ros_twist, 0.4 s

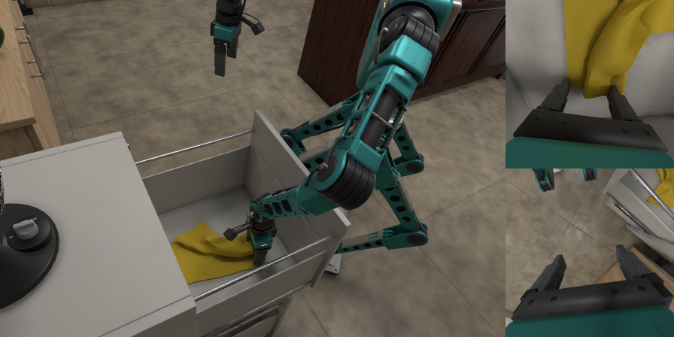R 469 62 750, 0 0 -100, 0 100 0, 94. L 235 417 398, 0 1 -100, 51 -86 -1, 71. Camera 195 942 1326, 11 -66 -74, -95 -28 11

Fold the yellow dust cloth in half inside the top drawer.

right_twist: {linear: {x: 0.000, y: 0.000, z: 0.000}, angular: {x: 0.00, y: 0.00, z: 0.00}}
right_gripper: {position: 0.094}
left_twist: {linear: {x: -0.009, y: 0.010, z: -0.002}, angular: {x: 0.13, y: 0.09, z: 0.00}}
left_gripper: {position: 0.071}
